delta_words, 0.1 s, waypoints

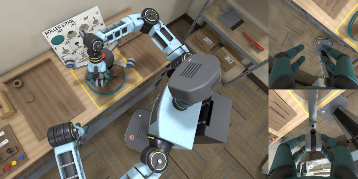R -118 741 318, 4 91 -42, 100 -1 7, 31, tips 18 -24 130, 19 24 130, -19 24 131, -19 -24 131. L -185 737 35, 0 100 0, 30 0 96, 45, tips 18 30 131, 19 -31 131, -19 -31 131, -19 31 131. Base. Camera 1861, 8 93 35, 100 -9 0

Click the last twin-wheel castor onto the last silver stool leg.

R down 2 away 5 tipaway 0 close 15t500519493i501468486m501468485r501532485 L right 0 tipaway 0 close 1t500500500i500500500m500500500r500501500 B500500500
